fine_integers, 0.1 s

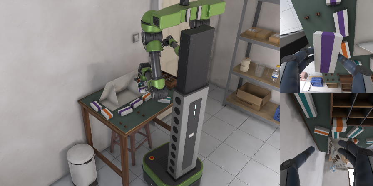R 650 -237 1029, -1 63 -77, -97 -20 -16, 59, tips 0 -39 145, 12 38 146, -12 38 146. L 276 127 990, -12 -13 -98, 98 -15 -10, 49, tips 0 32 145, 12 -34 146, -12 -34 147. Base. Camera -1218 1221 2168, 68 -48 -55, -57 -82 0
65008,-23748,102932,-20171,15486,5602,5946,0,-3868,14476,1152,3782,14618,-1151,3794,14638,27554,12665,99007,23517,20419,-2767,4858,0,3207,14451,1152,-3365,14631,-1152,-3357,14662,0,0,0

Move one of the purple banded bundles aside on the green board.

65038,-23741,102912,-20180,15497,5597,5950,0,-3822,14477,1152,3817,14622,-1151,3830,14641,24384,10558,91468,24745,18559,-2338,3385,0,470,13584,1152,-991,14044,-1152,-982,13992,-2,-4,1
